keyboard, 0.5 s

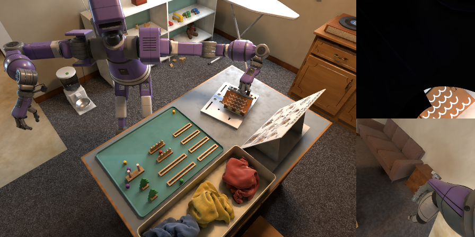R -694 814 675, 0 100 0, -41 0 -91, 34, tips 15 22 125, 24 71 126, 6 71 125, -10 40 66. L 364 845 936, 7 99 -9, 67 2 74, 10, tips 15 -32 124, 24 -58 125, 6 -57 125, -10 -43 57. Base. Camera 1816, 0 76 65, 100 1 0

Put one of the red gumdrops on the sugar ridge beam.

L> a1 r1 l2 x10 index 0 1 0
